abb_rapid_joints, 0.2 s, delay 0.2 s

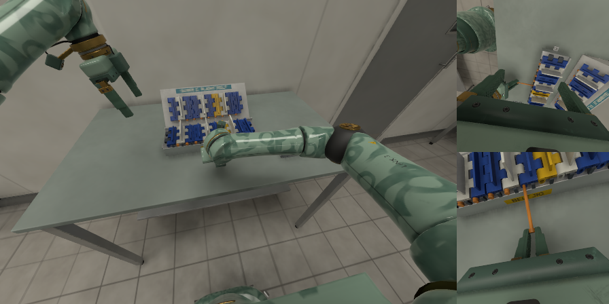R joints 82 22 -91 102 68 -97 113, 557 -52 903, 58 1 -82, 1 -100 -1, 10. L joints 105 22 -70 53 141 -133 -7, 617 175 1128, 0 -21 -98, 100 0 1, 110. Torso joints 306. Base. Head -11 46. Camera 158 -16 1343, 68 -14 -72, -20 -98 0
T_ROB_R: MoveAbsJ [82.1,22.2,-90.9,101.8,68.0,-96.8,113.3], vmax, fine, tool0;
T_ROB_R: g_MoveTo 10.5;
T_ROB_L: MoveAbsJ [105.2,21.6,-70.0,53.0,140.5,-132.8,-7.2], vmax, fine, tool0;
T_ROB_L: g_MoveTo 110.0;
Set_torso [305.7];
Set_base [0.0,0.0,0.0];
Set_head [-11.4,45.8];

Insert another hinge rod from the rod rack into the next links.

T_ROB_R: MoveAbsJ [82.2,21.3,-90.1,97.9,67.4,-94.1,109.6], vmax, fine, tool0;
T_ROB_R: g_MoveTo 0.5;
Set_base [-0.1,0.0,0.0];
Set_head [-11.2,45.8];
